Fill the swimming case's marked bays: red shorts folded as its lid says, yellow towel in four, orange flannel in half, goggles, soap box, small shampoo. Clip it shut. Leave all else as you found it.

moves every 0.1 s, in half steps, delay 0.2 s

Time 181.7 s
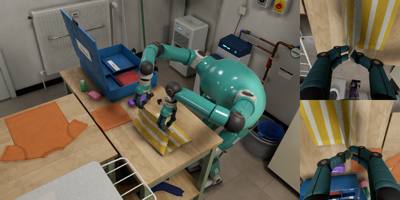C540 R503744531492600494420490441000t500494642i512507644m488508644e517699609 L534745491493600494581509558000t500508642i512490646m488492644e603699457

R529534523 L531536525e511506492
R521530516502500498500 L526532518504500497500e509510492
R519530515502500498500 L521530516
R519530515502500498500 L519530517502500498500
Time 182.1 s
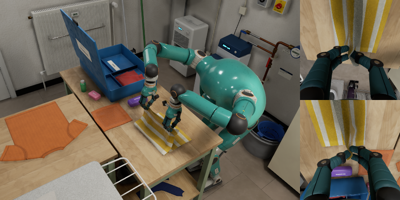C540 R510751537494600496419493441000t500494642i512507644m488508644e515701614 L542752497495600495581507558000t500508642i512490646m488492644e605701455

R519530517502500498500 L520530519502500498500
R522528518502500498500 L522530518502500498500
R522530518501500496500 L523530516502500498500
R520530519 L523528514502500498500
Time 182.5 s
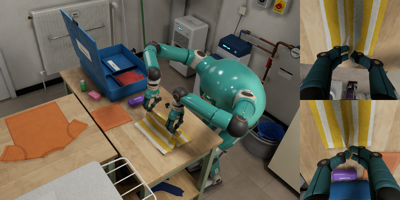C540 R515758540495600497419494441000t500494642i512507644m488508644e513704617 L546759501497600496581505559000t500508642i512490646m488492644e605704454

R517528515504500497500 L521528513504500497500
R516528511504500497500 L516526511
R516528509 L516526509502500498500
R514528512502500498500e497504509 L514526512501500496500
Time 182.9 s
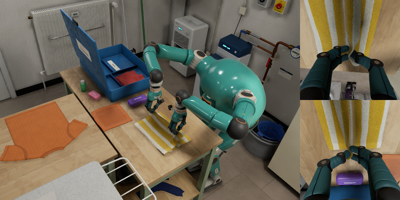C540 R519764544497600498419497441000t500494642i512507644m488508644e512706619 L551765504498600498581503559000t500508642i512490646m488492644e606706453

R513526514501500496500 L512524512
R512526512501500496500 L512526510504500497500
R512522508 L512522508
R511516504 L511516506
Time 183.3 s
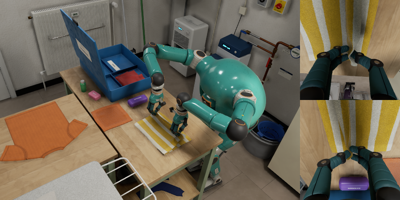C540 R522770546500600499419499441000t500494642i512507644m488508644e511708621 L554770507500600499581501559000t500508642i512490646m488492644e605708453

R509514504 L509512506
R507514507 L507512505
hold
L502504500
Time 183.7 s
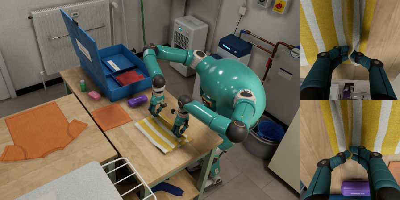C540 R524773547500600499419500441000t500494642i512507644m488508644e511710621 L556774508501600500581500559000t500508642i512490646m488492644e605709453

hold
L500500500
Ri500481490m500480490 Lt500478487i500521490m500518492
R502502502t500517491i500486494m500485494 L502498502t500483491i500516492m500514494
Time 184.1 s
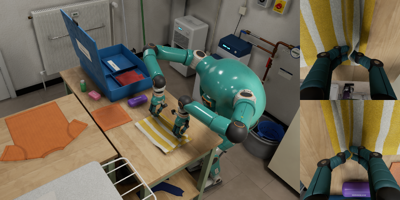C540 R524774548500600499419500441000t500494642i512507644m488508644e511710621 L556775508501600500581500559000t500508642i512490646m488492644e605710452

R504502501t500501499i500499499m500498499 L507498503t500486493i500514494m500511495
R505502503t500491503i500508502m500507502 L507498505t500491496i500509496m500507497e502492502
R507500505t500489503i500509502m500509502 L507498505t500501500i500500499m500498500
R507498507t500485503i500513502m500513502 L507500505t500512503i500491501m500489502
R507496505t500493501i500507501m500506501 L507500503t500510503i500494501m500492502
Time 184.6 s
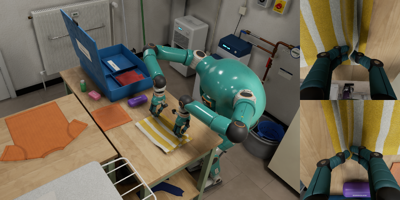C540 R525774548500600500419500441005t500489644i512511645m488511646e511710622 L557774509500600500581500559001t500509643i512489646m488491645e606709453

R507498505502500500500t500492500i500508500m500508500 L507500505t500516502i500488500m500486501
R509498504t500497500i500503500m500504500 L507498505t500505500i500496500m500495500
R509498506t500493500i500507500m500508500 L505498505t500509500i500491500m500490500
R507498507t500497500i500504500m500504500 L507500505498500502500t500503500i500496500m500496500
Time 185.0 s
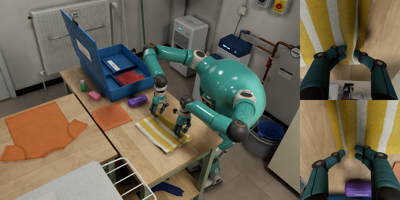C540 R527773550500600500419500441027t500477645i512521647m488521647e511709622 L559774510501600500581500559026t500523646i512479646m488480646e606708453

R509500506t500495500i500506500m500505500 L509500506t500506500i500493500m500493500
R514500508 L509498506500500500500i500496500m500496500
R514500508t500496500i500504500m500504500 L510498508t500504500i500496500m500496500
R512500508t500496500i500503500m500503500 L510500510t500504500i500496500m500496500
